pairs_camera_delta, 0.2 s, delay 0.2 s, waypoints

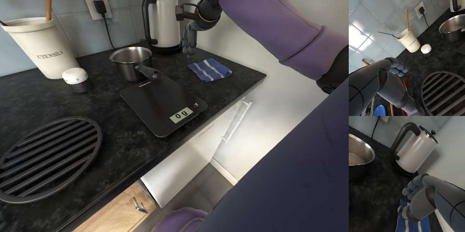R 52 -226 435, -6 62 78, -13 -78 61, 27, tips 17 21 105, 26 64 106, 7 64 106. L -280 -26 110, 0 67 74, 64 57 -51, 83, tips 17 11 104, 26 -92 107, 7 -92 107. Head -40 48. Camera 247, 0 -67 -74

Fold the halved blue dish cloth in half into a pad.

R: position x=+16 y=-4 z=+30 rotation rx=+0.0 ry=-3.4 rz=-14.5 grip=-3 thumb thumb_x=+0 thumb_y=+1 thumb_z=+0 index index_x=+0 index_y=-4 index_z=-1 middle middle_x=+0 middle_y=-2 middle_z=+0 | L: position x=+0 y=+0 z=+0 | head pan=+0.8 tilt=+0.1
